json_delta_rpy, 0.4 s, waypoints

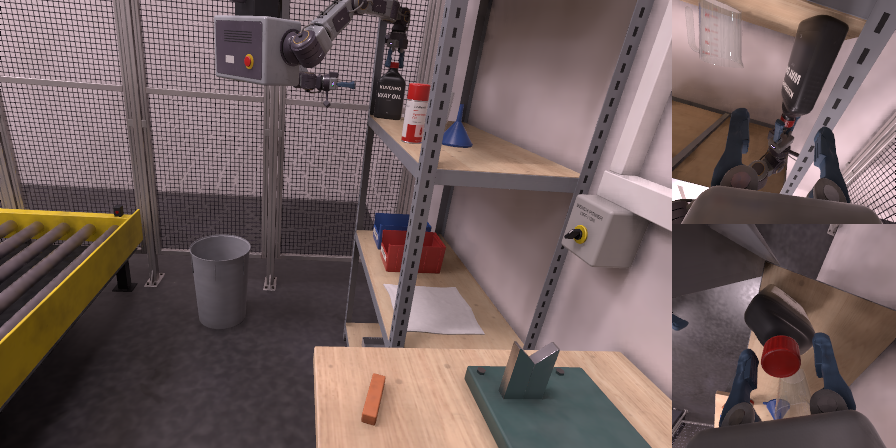R 515 -246 1448, 0 0 -100, 98 -18 0, 61. L 378 -143 1355, 65 -76 0, 76 65 0, 72. Base. Camera -973 -1262 1468, 71 59 -39, 67 -74 8

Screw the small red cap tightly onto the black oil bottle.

{"right": {"position": {"x": -1.8, "y": -2.3, "z": 33.6}}, "base": {"forward": 0.0, "left": 0.1, "turn_left": 0.0}}
